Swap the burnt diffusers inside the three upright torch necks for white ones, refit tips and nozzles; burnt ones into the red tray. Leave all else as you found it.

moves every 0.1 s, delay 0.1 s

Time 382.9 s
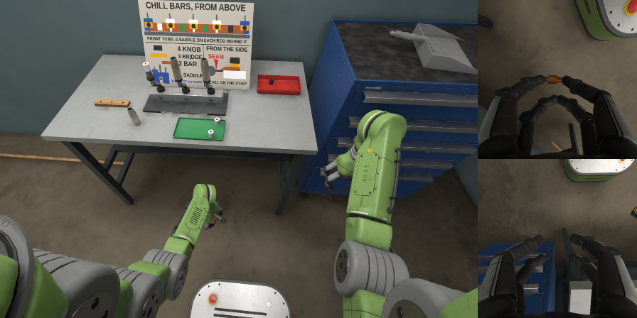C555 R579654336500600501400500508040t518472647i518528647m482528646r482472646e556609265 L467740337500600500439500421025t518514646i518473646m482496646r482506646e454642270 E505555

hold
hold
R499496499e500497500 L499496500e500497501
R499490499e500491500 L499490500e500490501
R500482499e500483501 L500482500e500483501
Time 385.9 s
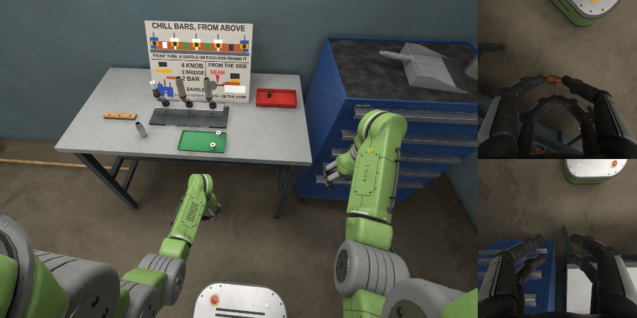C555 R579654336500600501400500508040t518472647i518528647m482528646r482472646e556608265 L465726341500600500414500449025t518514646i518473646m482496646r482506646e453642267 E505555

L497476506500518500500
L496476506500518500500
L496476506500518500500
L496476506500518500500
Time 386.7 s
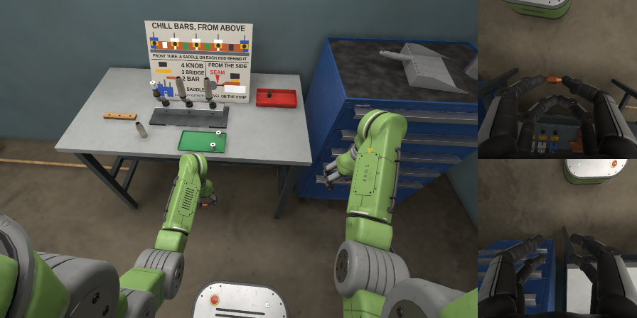C555 R579654336500600501400500508040t518472647i518528647m482528646r482472646e556608265 L463705346500600500400500502025t518514646i518473646m482496646r482506646e452639270 E505555

L497476504500518500500
L496476505500518501500
L496477505499518501500
L496477505499518500500
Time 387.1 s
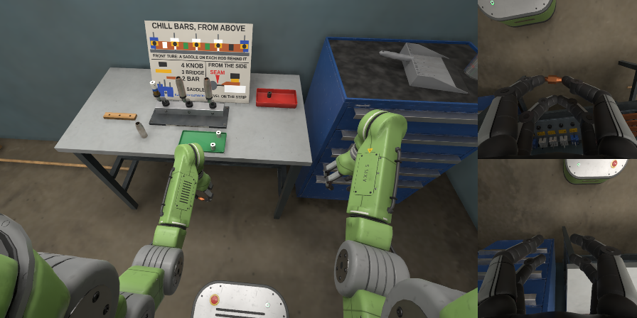C555 R579654336500600501400500508040t518472647i518528647m482528646r482472646e556608265 L461694349500600500404500529025t518514646i518473646m482496646r482506646e452636272 E505555

L497477506500518500500
L497477506500518500500
L497477506500518500500
L496477505500518500500
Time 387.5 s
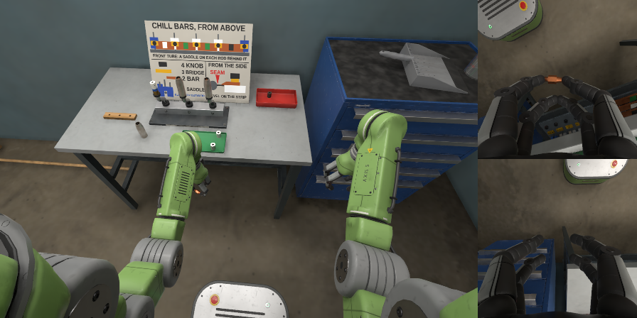C555 R579654336500600501400500508040t518472647i518528647m482528646r482472646e556608265 L460684351500600500416500554025t518514646i518473646m482496646r482506646e452633275 E505555

L495477505500518500500
L496476505500518500500
L497476505499518500500
L497478505499517500500
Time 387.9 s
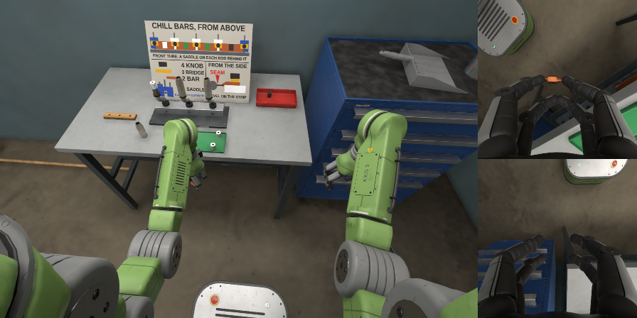C555 R579654336500600501400500508040t518472647i518528647m482528646r482472646e556608265 L458674354500600500434500575025t518514646i518473646m482496646r482506646e452628278 E505555

L497480504500516500500
L498482504500514500500
L498483503500512500500
L498485502500510500500
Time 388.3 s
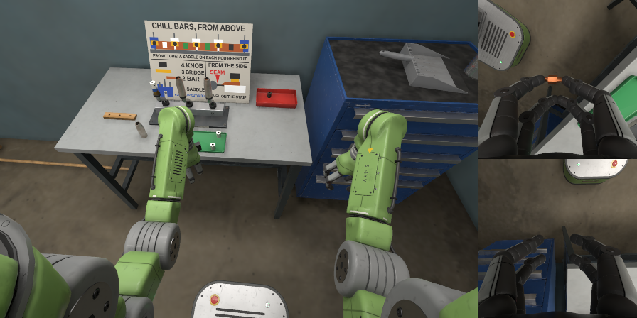C555 R579654336500600501400500508040t518472647i518528647m482528646r482472646e556608265 L457666356500600499454501589025t518514646i518473646m482496646r482506646e452623282 E505555

L498488502500509500500
L499490502500508500500
L499492502500506500500
L500494501500503500500
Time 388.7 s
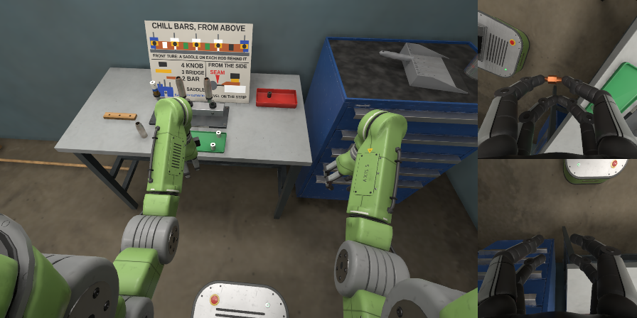C555 R579654336500600501400500508040t518472647i518528647m482528646r482472646e556608265 L457660357500600499467501594025t518514646i518473646m482496646r482506646e452619284 E505555

L500497500500502500500
L500498499
hold
hold
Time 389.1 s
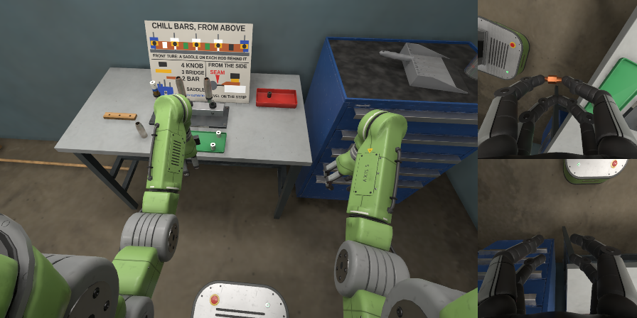C555 R579654336500600501400500508040t518472647i518528647m482528646r482472646e556608265 L457659358500600499471501596025t518514646i518473646m482496646r482506646e452618284 E505555

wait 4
L500499498
hold
hold
hold
B502502500
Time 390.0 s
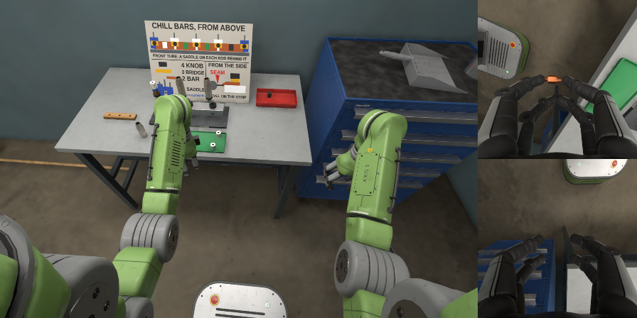C555 R579653336500600501400500508040t518472647i518528647m482528646r482472646e556608265 L457659358500600499471501596025t518514646i518473646m482496646r482506646e452618284 E505555

B510507501
B520515502
B531522502
L496503504 B539528503
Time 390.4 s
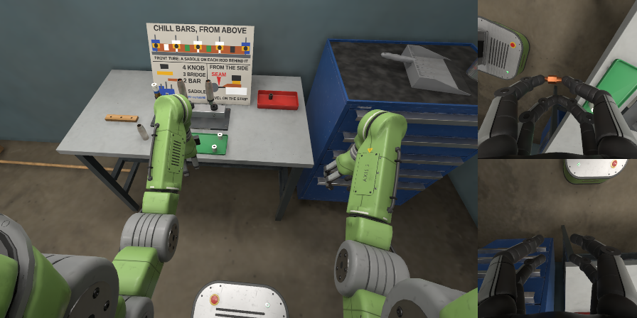C555 R578653337499600502400499508040t518472647i518528647m482528646r482472646e555609267 L456658359500600500471500596025t518514646i518473646m482496646r482506646e450618287 E505555

B545533503
B549536504
B551537504
B549536504
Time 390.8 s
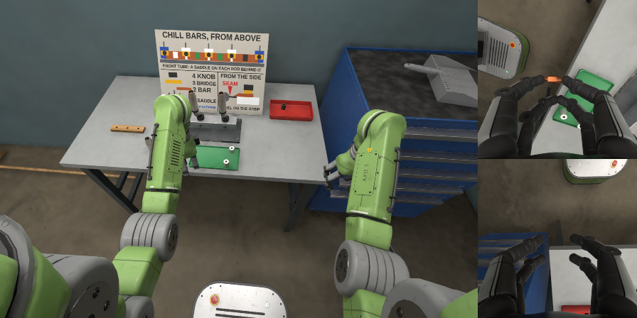C555 R579654336500600501400500508040t518472647i518528647m482528646r482472646e556608265 L456659358500600499471501596025t518514646i518473646m482496646r482506646e452618284 E505555

B546534503
B541530503
B533524503
B523517502
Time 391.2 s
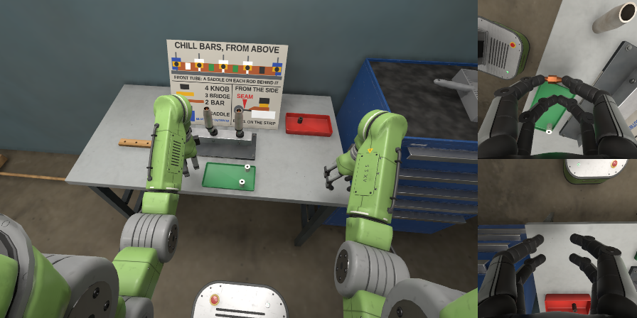C555 R579653335500600501400500508040t518472647i518528647m482528646r482472646e557608263 L457659357500600499471501596025t518514646i518473646m482496646r482506646e452618283 E505555

B513509501
hold
hold
hold
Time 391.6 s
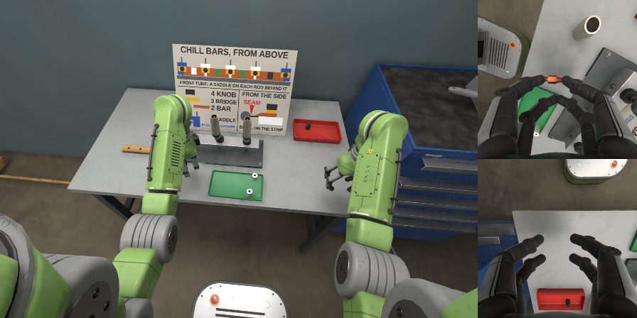C555 R580653335500600501400500508040t518472647i518528647m482528646r482472646e557608263 L457659356500600499471501596025t518514646i518473646m482496646r482506646e453618282 E505555

hold
hold
hold
hold
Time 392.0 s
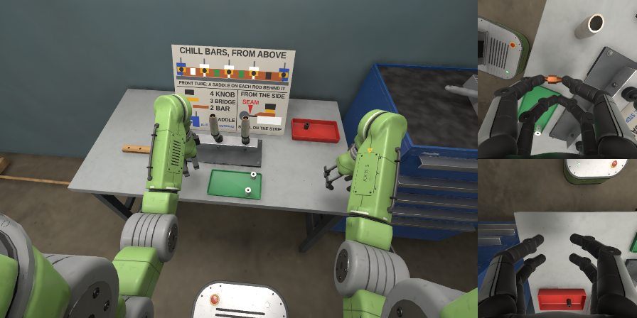C555 R579654336500600501400500508040t518472647i518528647m482528646r482472646e556608265 L456659358500600499471501596025t518514646i518473646m482496646r482506646e452618284 E505555

hold
hold
Lt500490496i500517495
L500501500
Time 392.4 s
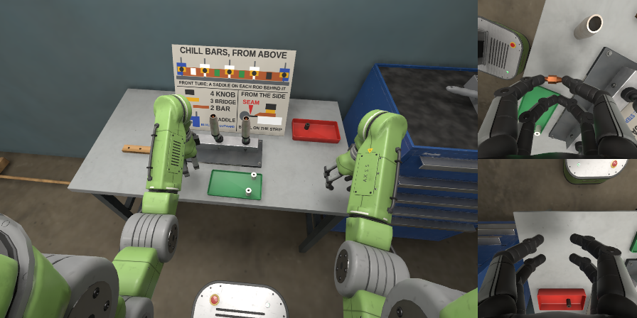C555 R579653336500600501400500508040t518472647i518528647m482528646r482472646e556608265 L456659358500600499471501596025t518514646i518473646m482496646r482506646e452618284 E505555

L499505500500498500500
L499511499500496500500
L499518498500494500500
L498522498501493500500
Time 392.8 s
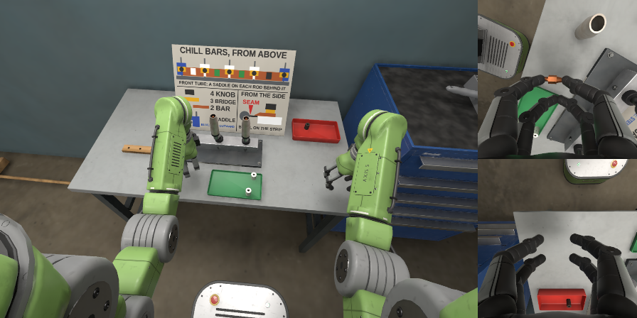C555 R579654336500600501400500508040t518472647i518528647m482528646r482472646e556608264 L456661358500600499468501595025t518514646i518473646m482496646r482506646e452619284 E505555

L498523498501493500500
L498523498501492500500
L499522498501492500500
L499519498500493500500
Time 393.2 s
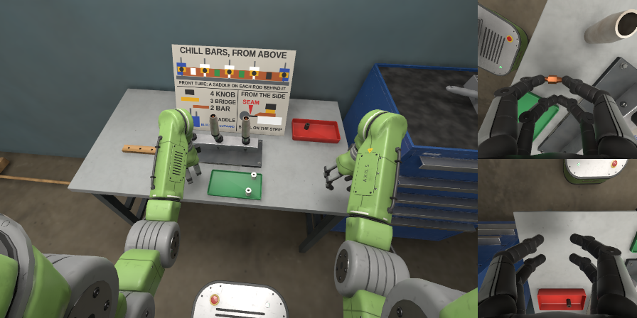C555 R579653336500600501400500508040t518472647i518528647m482528646r482472646e556608265 L456672357500600500457500591025t518514646i518473646m482496646r482506646e452625282 E505555

L499513498500495500500
L500507498
L500503498501499500500
L500500499
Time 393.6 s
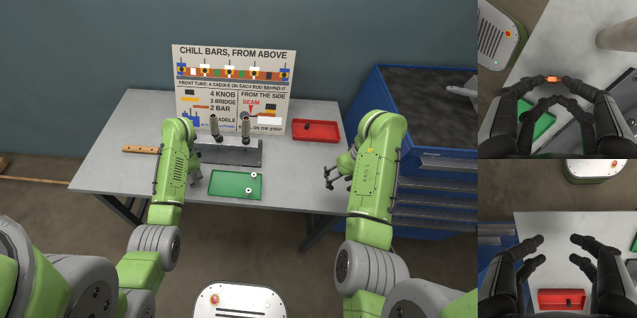C555 R579654336500600501400500508040t518472647i518528647m482528646r482472646e556608264 L455678357500600500451500587025t518514646i518473646m482496646r482506646e451628281 E505555

hold
hold
hold
L500501499
L500502499
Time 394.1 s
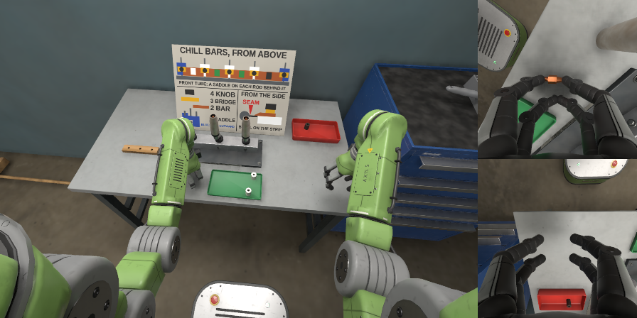C555 R579654336500600501400500508040t518472647i518528647m482528646r482472646e556608265 L456678357500600500450500587025t518514646i518473646m482496646r482506646e451628281 E505555

L500502499
L500501499
L499501499
L499502499
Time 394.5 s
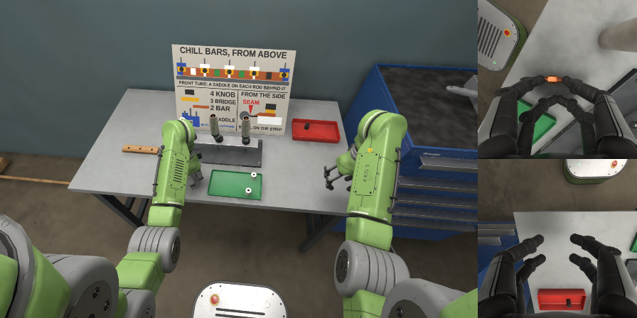C555 R579653336500600501400500508040t518472647i518528647m482528646r482472646e556608265 L456679357500600500450500587025t518514646i518473646m482496646r482506646e451629280 E505555

L500502499
L500501500
L500501500
L500502499
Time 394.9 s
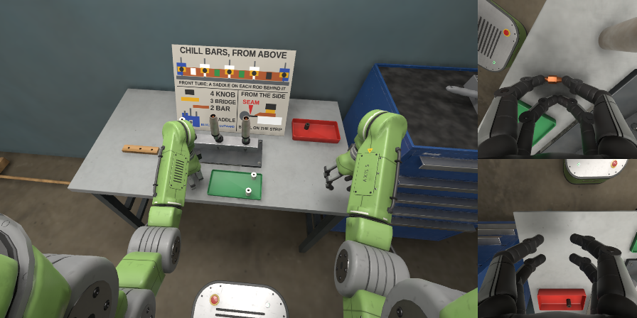C555 R579653336500600501400500508040t518472647i518528647m482528646r482472646e556608265 L456680357500600500450500587025t518514646i518473646m482496646r482506646e451629280 E505555

L500499499
hold
hold
hold
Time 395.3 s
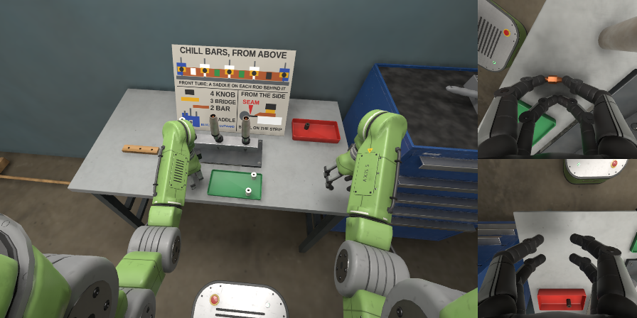C555 R579654336500600501400500508040t518472647i518528647m482528646r482472646e556608265 L456680357500600500450500587025t518514646i518473646m482496646r482506646e451629281 E505555

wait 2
Lt500491497i500514496m500514493r500488494
Lt500496499i500506499m500506498r500495498
Lt500500499i500499500m500499500r500501500
Lt500501500
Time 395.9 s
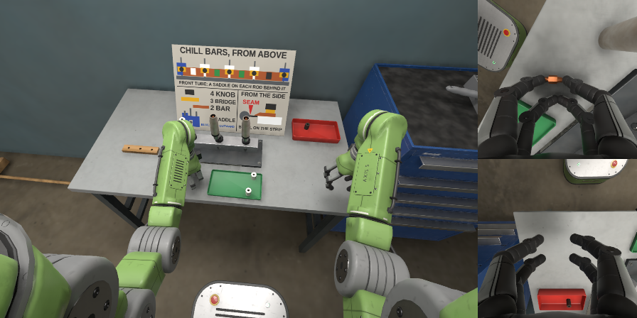C555 R579653336500600501400500508040t518472647i518528647m482528646r482472646e556608265 L456680357500600500450500587026t518515646i518473646m482495646r482507646e451629281 E505555

Lt500502500i500498500m500498500r500501500
Lt500502500i500498500m500498500r500502500
Lt500504500i500496500m500495500r500505500
Lt500510500i500491500m500484500r500516500
